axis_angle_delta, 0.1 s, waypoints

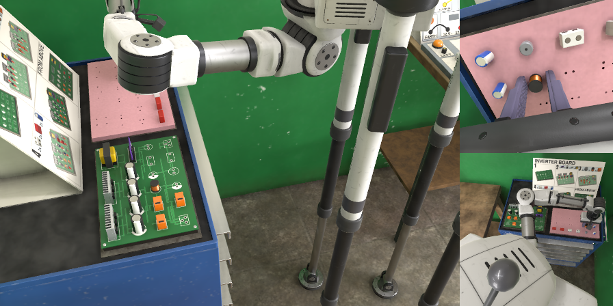R 675 -137 986, 0 0 -100, -32 95 0, 28. Base. Camera 308 914 1732, 8 -71 -70, -100 -10 -2

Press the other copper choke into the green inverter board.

position: 0.0 0.0 0.0; rotation: 0.25 0.74 -0.62 0.2; gripper: 0.0
base: 0.0 0.0 0.0
